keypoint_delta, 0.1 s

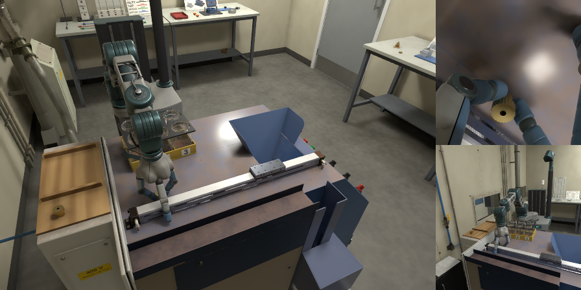R -181 677 609, 0 100 -1, 91 0 41, 11, tips 0 -15 157, 98 0 155, 0 15 157, -103 0 153. Base. Camera 696, 1 62 79, 100 -1 0

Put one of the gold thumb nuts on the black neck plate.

R500503500508500507488500498t500502499i500500500m500496498r502500501 B500500500
